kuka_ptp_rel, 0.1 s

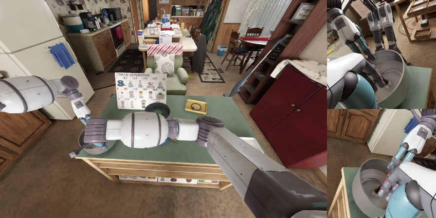R joints 80 3 -85 108 30 -81 55, 482 334 901, 0 0 -100, 71 71 0, 49, tips 21 24 154, 30 92 155, 6 93 155. L joints 106 63 -103 78 123 -91 -124, 620 472 901, -1 0 -100, 70 71 0, 50, tips 22 -23 153, 30 -93 155, 5 -93 154. Torso joints 490. Base. Head 0 45. Camera 191 0 1458, 71 0 -71, 0 -100 0

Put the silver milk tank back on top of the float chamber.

R: PTP_REL {A1 -0.51, A2 0.11, A3 -0.44, A4 -0.38, A5 -0.61, A6 0.60, A7 0.02}
L: PTP_REL {A1 -0.60, A2 -0.23, A3 -0.15, A4 -0.38, A5 -0.07, A6 0.55, A7 -0.46}
L: GRIP(49.9)
